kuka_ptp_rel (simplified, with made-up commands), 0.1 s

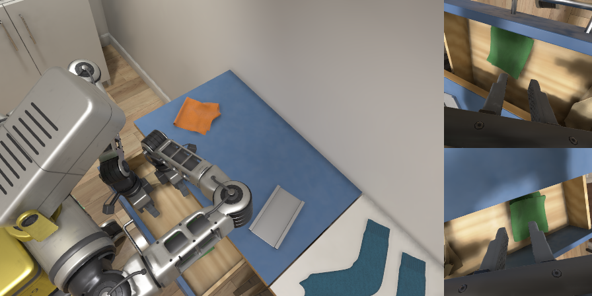R joints 95 12 -106 105 -92 99 102, 368 -72 878, 8 -42 -91, -18 -90 40, 30. L joints 88 18 -109 133 -127 60 -64, 263 -51 853, 15 -43 -89, 19 90 -40, 30. Torso joints 368. Base. Camera 96 -361 1789, 45 28 -85, 67 -73 11

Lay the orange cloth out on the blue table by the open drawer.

R: PTP_REL {A1 0.22, A2 2.75, A3 0.77, A4 1.35, A5 -1.01, A6 -1.87, A7 -0.78}
L: PTP_REL {A1 1.47, A2 0.91, A3 0.49, A4 -0.17, A5 2.92, A6 1.35, A7 -0.10}
